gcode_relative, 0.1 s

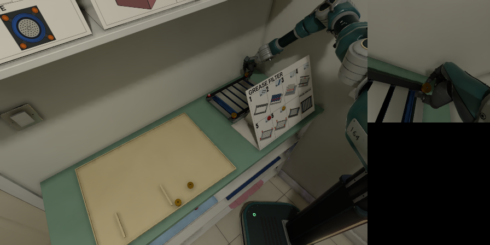R 183 -753 905, 0 -1 -100, 35 -94 1, 17, tips 15 24 125, 16 68 125, 6 43 70, -10 40 63, -21 39 57. Base. Camera 479 275 1649, 8 -65 -76, -100 -5 -7

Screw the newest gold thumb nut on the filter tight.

G91 G1 X0.0 Y0.0 Z0.0 A0.0 B0.0 C0.0 S13.3
M100 (thumb) -6.1 3.1 0.0
M100 (index) 5.1 -3.1 0.0
